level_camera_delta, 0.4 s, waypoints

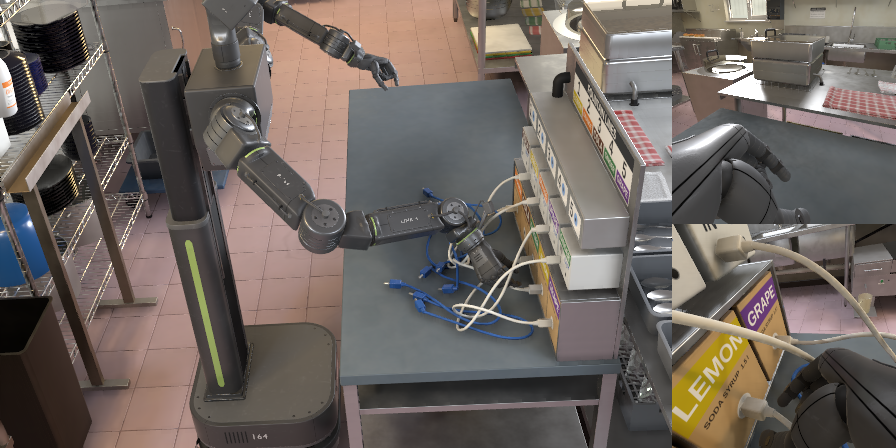R 304 1101 1394, 75 64 12, -3 22 -98, 14, tips 13 21 104, 12 59 105, 5 36 62, -9 34 55, -18 33 50. L 76 949 2143, 41 76 -50, -78 0 -63, 17, tips 13 -19 104, 13 -60 105, 5 -37 62, -8 -34 56, -18 -33 50. Base. Camera 1178, -5 55 83, 100 9 0

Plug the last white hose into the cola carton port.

R445485540534492504499t500500500i500500500m500500500r500501500l500500500 L500500500t500500500i500501500m500500500r500500500l500500501 B500500500
